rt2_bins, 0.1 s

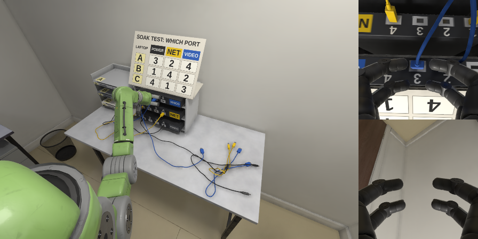R 502 -430 1101, 50 -35 -79, 57 82 0, 40, tips 18 -28 131, 18 28 130, -18 28 131, -18 -28 131. L 727 486 1042, 83 -1 -56, 1 100 0, 29, tips 19 22 131, 18 -22 131, -18 -20 130, -18 20 131. Base. Head 25 41. Camera 108 36 1545, 68 32 -66, 42 -91 0

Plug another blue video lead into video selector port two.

0 128 128 128 128 128 128 174 128 128 128 128 128 128 128 128 128 128 128 128 125 128 129 128 128 128 199 128 128 128 128 131 128 128 128 128 128 128 128 128 128 128 128 128
